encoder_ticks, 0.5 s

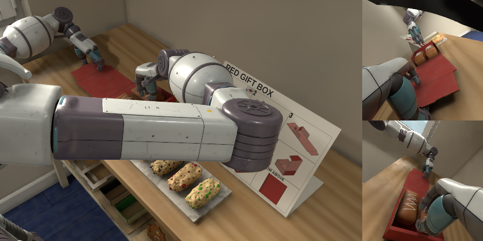R joints 83 47 -97 108 89 -34 -18, 581 -28 117, 2 12 -99, 27 95 12, 25, tips 21 36 153, 30 81 155, 6 81 154. L joints 37 37 -15 66 97 -91 -90, 652 351 15, 2 -35 -94, -5 93 -35, 30, tips 23 -23 135, 24 -93 136, 8 -54 93. Torso joints 565. Base. Camera -119 -759 938, 56 46 -68, 64 -77 0
2997,2584,941,3282,3056,1659,1840,25,21,36,153,30,81,155,6,81,154,2464,2467,1878,2796,3151,1015,1029,30,23,-23,135,24,-93,136,8,-54,93,565,0,0,2048

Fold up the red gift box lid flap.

3013,2460,943,3337,2712,1506,2408,25,21,36,153,30,81,155,6,81,154,2464,2467,1879,2796,3152,1015,1029,31,24,-23,135,24,-93,137,8,-54,93,564,0,0,2048
